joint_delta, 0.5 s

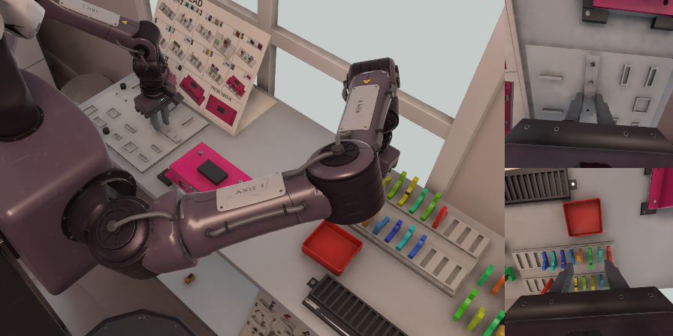R joints 112 40 -122 76 -77 20 123, 571 -309 184, 0 0 -100, -1 100 0, 55. L joints 98 49 -126 99 -60 0 -131, 464 274 31, 0 0 -100, -100 -1 0, 23. Torso joints 820. Base. Camera -73 -594 1038, 46 44 -77, 69 -73 0

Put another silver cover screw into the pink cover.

L499499499500501500496477 B500500500
